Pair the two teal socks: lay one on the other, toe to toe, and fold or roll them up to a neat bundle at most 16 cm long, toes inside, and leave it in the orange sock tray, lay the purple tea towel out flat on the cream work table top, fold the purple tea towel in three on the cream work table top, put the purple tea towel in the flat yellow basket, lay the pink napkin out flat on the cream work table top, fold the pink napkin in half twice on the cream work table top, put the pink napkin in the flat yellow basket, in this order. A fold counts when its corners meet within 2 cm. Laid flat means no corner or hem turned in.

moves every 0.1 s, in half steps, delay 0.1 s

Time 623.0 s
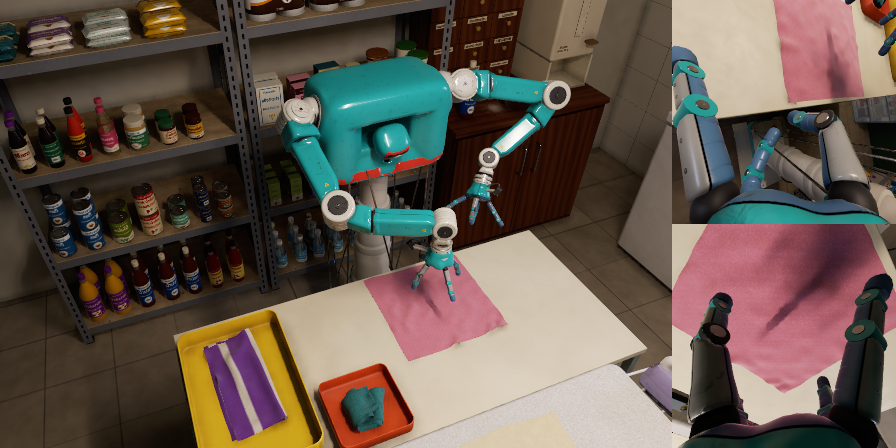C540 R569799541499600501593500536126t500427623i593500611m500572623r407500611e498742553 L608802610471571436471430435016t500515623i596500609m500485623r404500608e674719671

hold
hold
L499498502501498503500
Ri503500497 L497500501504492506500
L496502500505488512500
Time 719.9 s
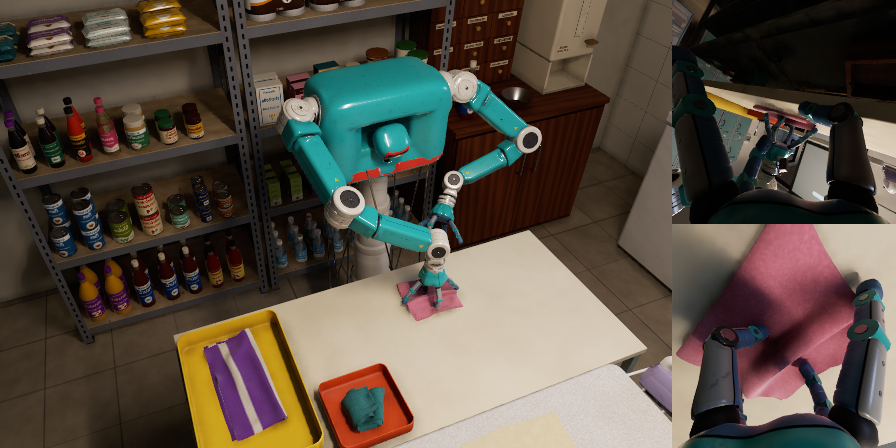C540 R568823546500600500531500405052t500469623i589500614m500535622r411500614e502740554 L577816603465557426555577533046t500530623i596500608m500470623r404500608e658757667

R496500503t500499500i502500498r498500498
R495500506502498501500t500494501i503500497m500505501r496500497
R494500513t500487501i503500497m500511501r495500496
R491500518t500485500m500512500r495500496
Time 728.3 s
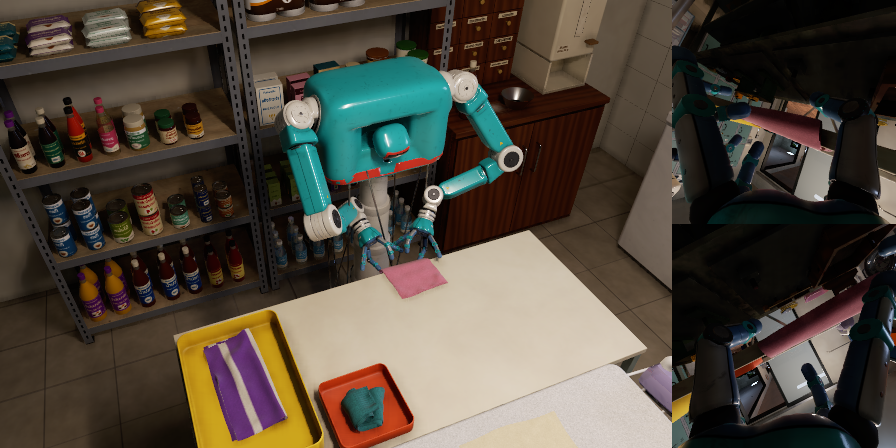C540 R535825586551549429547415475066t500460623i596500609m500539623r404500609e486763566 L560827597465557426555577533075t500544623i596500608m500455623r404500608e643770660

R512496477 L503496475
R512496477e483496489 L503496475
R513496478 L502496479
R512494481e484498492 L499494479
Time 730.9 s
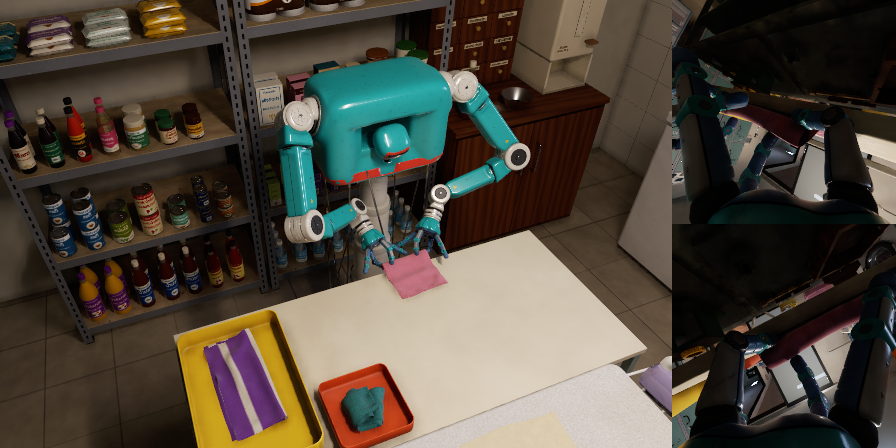C540 R537821580551549429547415475022t500482621i594500610m500518621r405500610e472765564 L565822592465557426555577533024t500520622i595500610m500481621r404500609e647767656

Rt500498502i502500498m500502502r498500498 Lt500501502i502500498m500498502r500500499
Rt500503499i501500500m500495499r498500498 Lt500501501i502500498m500500501r497500497
Rt500498501i502500499m500503502r497500497 Lt500497499i499500500m500505498r497500498
Rr497500497 Lt500502501i502500498m500496502
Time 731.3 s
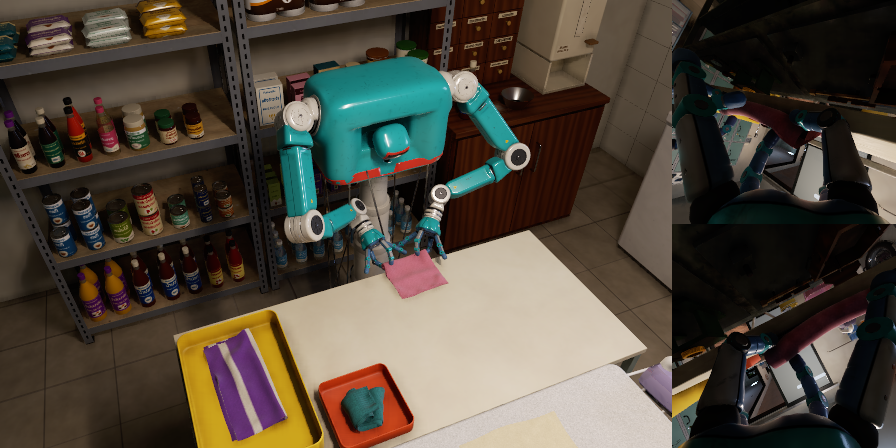C540 R537821580551549429547415475021t500482622i596500608m500517622r407500612e472765564 L565822592465557426555577533018t500517622i595500610m500485621r409500613e647766656

Rm500503501 Lr497500497
Rr495500495 Lr496500496
Lt500502501
Rr497500497
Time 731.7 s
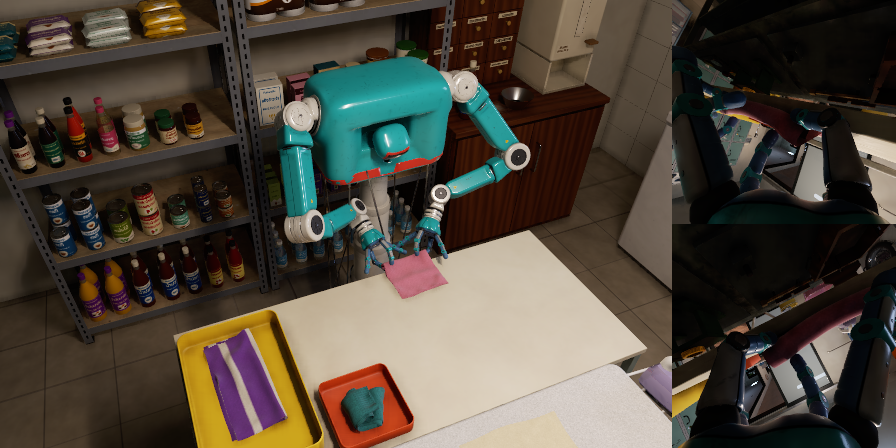C540 R537821580551549429547415475025t500480623i597500608m500519623r407500612e472765564 L565822591465557426555577533024t500519623i596500608m500482623r406500610e647766656

Rr497500497 Lm500499500r499500499
R500496500 L503496499
L505494498
R498496499 L506494496
L506496496
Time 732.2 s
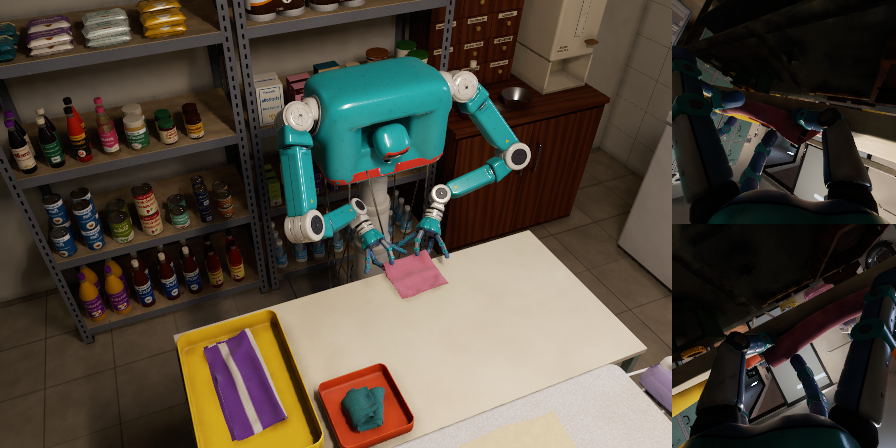C540 R537821580551549429547415475026t500480623i597500608m500519623r408500612e472765564 L565821591465557426555577533025t500520623i596500608m500481623r404500608e648766655

R498496499
L503496499
hold
hold
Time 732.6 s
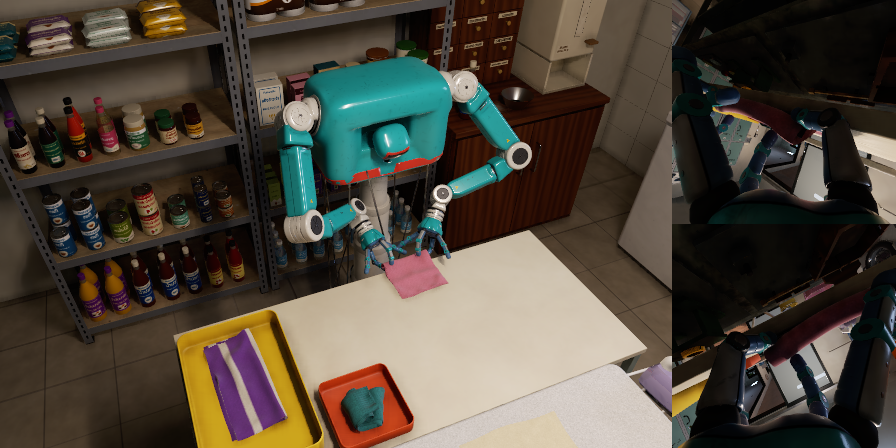C540 R537821580551549429547415475026t500480623i597500608m500519623r408500612e472765564 L566821590465557426555577533025t500520623i596500608m500480623r404500608e648765655

Rt500503500m500497500 L499498502t500496500m500503500
Rt500505500m500495500 Lt500494500m500505500
Rt500505500m500495500 Lt500494500m500505500
Rt500505500m500495500 Lt500494500m500505500
Rt500505500m500495500 Lt500494500m500505500
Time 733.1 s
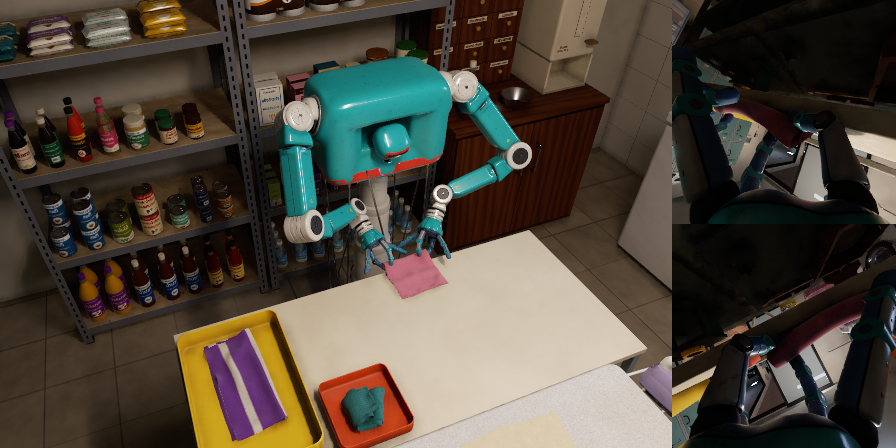C540 R537821580551549429547415475017t500485623i597500608m500515623r408500612e472765564 L566821590465557426555577533015t500514624i596500608m500485623r404500608e648766655

Rt500505500m500495500 Lt500494500m500505500
Rt500505500m500494500 Lt500494500m500506500
Rt500505500m500494500 Lt500494499m500506499
Rt500505500m500494500 Lt500493499m500507499
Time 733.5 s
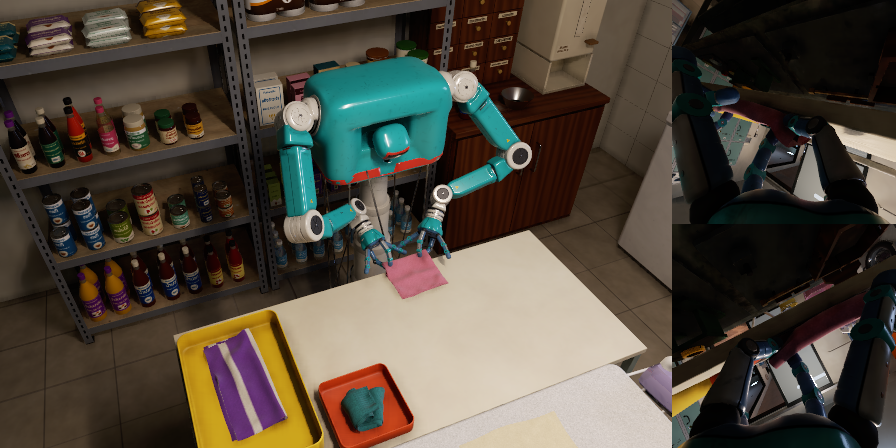C540 R537821580551549429547415475007t500490623i597500608m500511624r408500612e472765564 L566821591465557426555577533005t500508624i596500608m500489624r404500608e648766655

Rt500505500m500493500 Lt500493499m500507499
Rt500506499m500491501 Lt500493499m500508500
Rt500507499m500490499 Lt500494497m500507497
Rt500505498m500489497 Lt500489494i497500502m500515492r502500502
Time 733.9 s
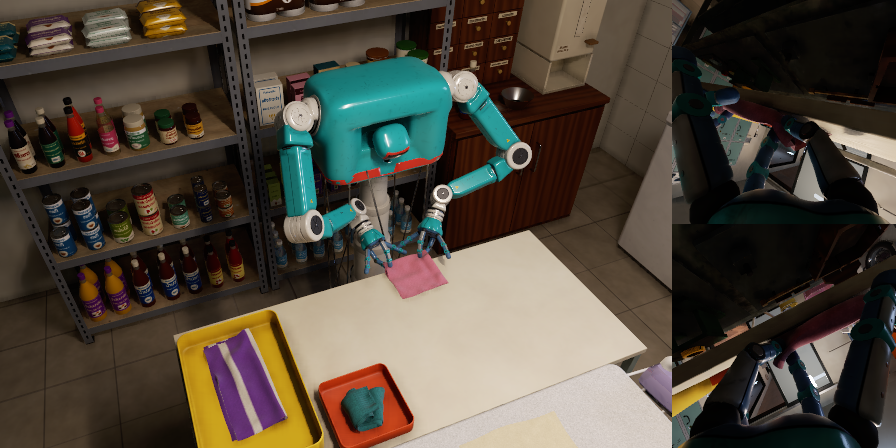C540 R537821580551549429547415475001t500494625i597500608m500508628r408500612e472765564 L566821591465557426555577533001t500505626i596500608m500491626r404500608e648766655

Rt500509495i498500501m500483492r497500498 Lt500485491i495500504m500520488r504500503
Rt500514492i496500504m500478489r500500499 Lt500484491i495500504m500520488r505500504
Rt500516491i493500506m500476488r503500503 Li495500504r505500504
Ri494500505r505500504 Li495500504r505500504
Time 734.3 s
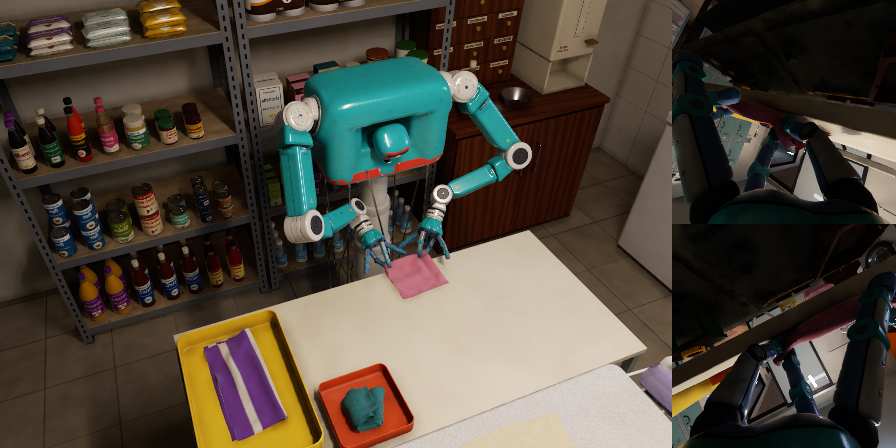C540 R537821580551549429547415475000t500493626i594500611m500506628r407500611e472765564 L566821590465557426555577533000t500505625i592500611m500491626r407500611e648766655

Ri494500505r505500504 Li494500504r505500504
R501492498502500501500i495500503r505500504 L501492498502500501500i494500504r506500504
R504482497504502500500i497500502r506500504 L502484496505498503500i494500504r506500504
R505472494507506499500i497500502 L504476493509496504500i494500503r506500503
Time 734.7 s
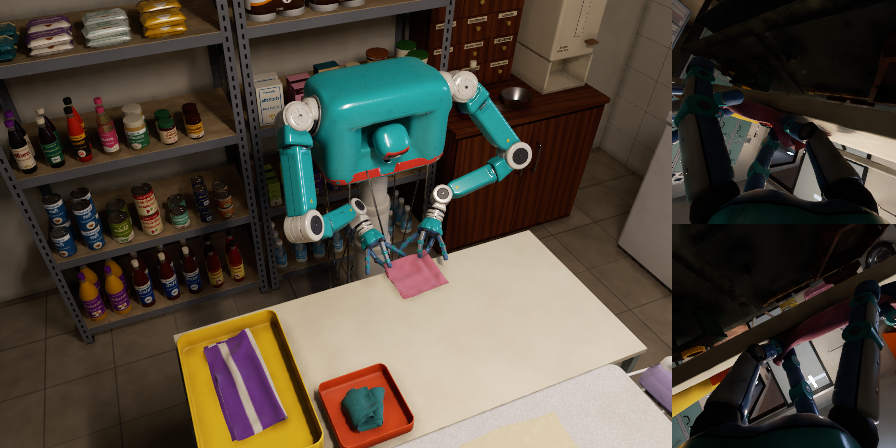C540 R537821580551549429547416475000t500493626i587500616m500506628r412500615e472764563 L566821590464557426555577533000t500505625i586500616m500491626r413500616e648765655

R505462489510508498500i495500503r502500501 L504468488511496505500i494500503r506500503
R505456485513508500500i496500502r502500501e495478478 L505460485512494508500i494500503r506500503e517472466
R508454484513508500500r503500502 L508456484513494509500
R509454482512510499500i497500501r504500502 L510456480515494510500i497500502r504500502
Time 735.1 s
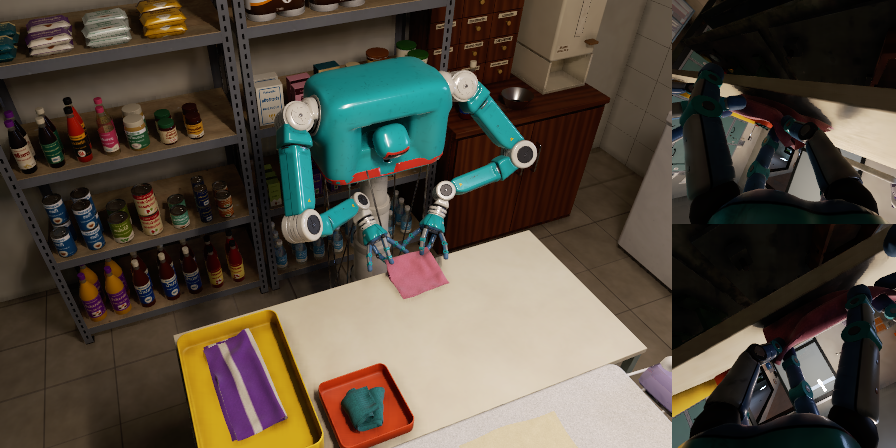C540 R538814577547555431545418466000t500493626i582500619m500506628r417500618e471761560 L567815588465561429550576541000t500505625i579500620m500491626r420500619e651761650

R512454481513510497500i496500502r503500501 L511454478515494510500i497500501r503500502
R513452478513510497500i496500502e500476478 L512452477515494510500i498500501
R512452475512508499500i496500502r502500501 L512452475513494509500
R513454473512508499500r504500502 L511452472513494509500
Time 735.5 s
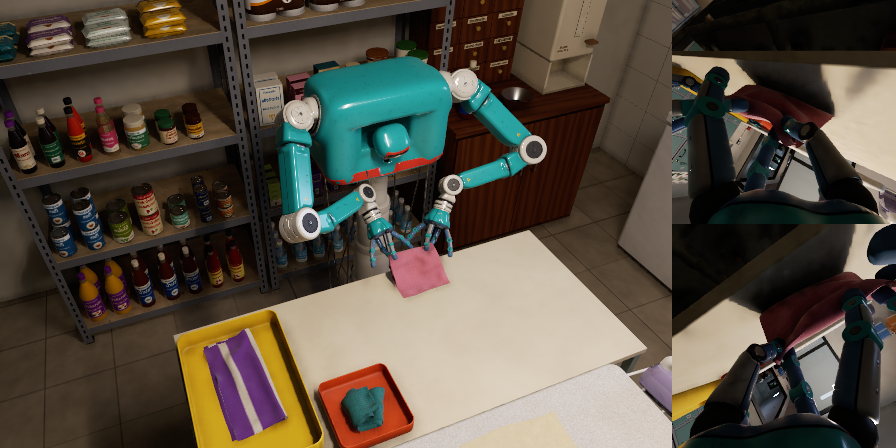C540 R540805573543561433541421455000t500493626i578500621m500506628r421500620e470757556 L570806583463567435542574552000t500505625i575500622m500491626r424500622e655753643

R511454472512510499500 L511452472515494510500
R511454472512510499500 L511452472515494510500
R513454473513508497500e499472479 L511454472513496509500
R513454473513508497500 L512454470513496506500
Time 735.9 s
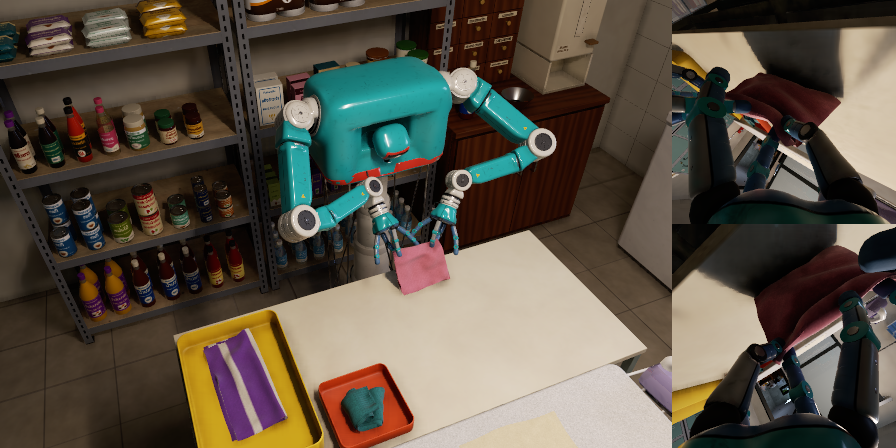C540 R543795567539566436538425445000t500493626i576500622m500506628r424500622e469752552 L572796577461571441535571562000t500505625i575500622m500491626r424500622e659744636

R514454471513508497500 L515454470514496507500e511442468
R513454473513508497500 L514454471514496507500
R514452476512508499500 L513454473513496506500
R516452477512506499500 L515454474513496506500
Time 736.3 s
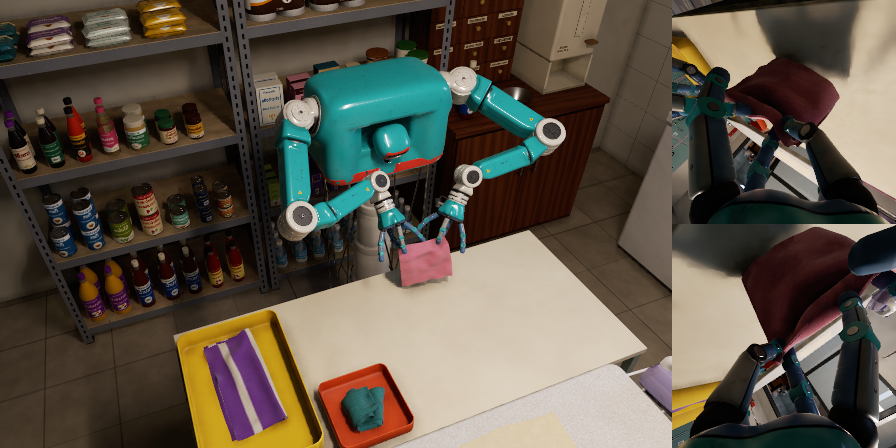C540 R546785560537572441532431435000t500493626i576500622m500506628r424500622e469745548 L575786570458575448528565571000t500505625i575500622m500491626r424500622e662729628

R518454478510506498500 L516454477511496505500
R517456479510506498500e511472487 L517452479507496504500e508444488
R519454480507504499500 L520452478505498503500
R519456480507504499500 L520452478505498503500
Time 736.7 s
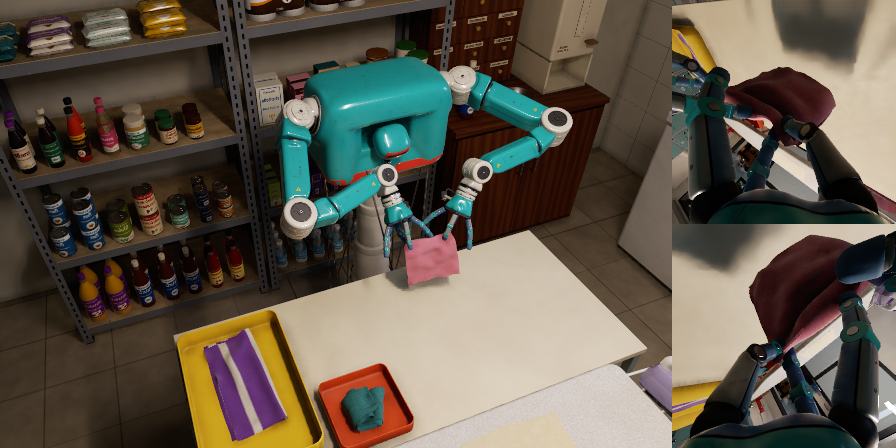C540 R550776555535576446528436428000t500493626i576500622m500506628r424500622e471739545 L579776565457577452524560576000t500505625i575500622m500491626r424500622e663717625

R518460482507504499500 L519456480505498503500
R515464487507502499500 L516462486504498500500
R512472493 L514472489504500500500
R506482496503502499500 L507482495502500501500
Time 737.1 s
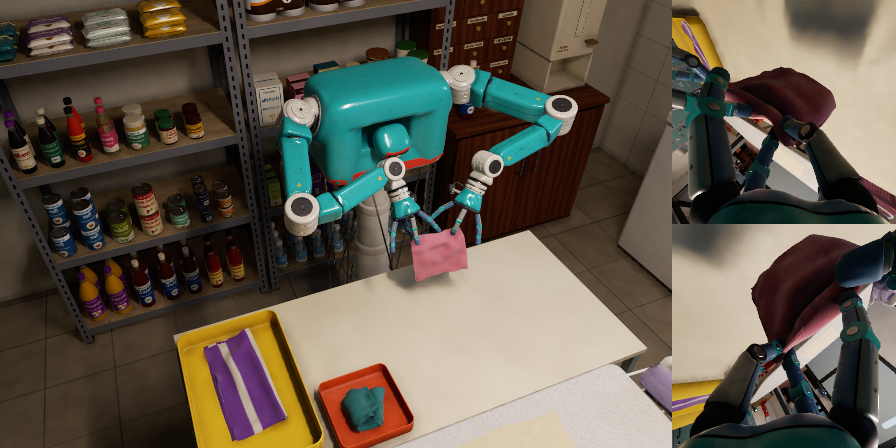C540 R554768551534579449527440425000t500493626i576500622m500506628r424500622e473736543 L583768561457578455522558579000t500505625i575500622m500491626r424500622e664710625

R503492499 L503490499
R500496500500500500500
R499496502
hold
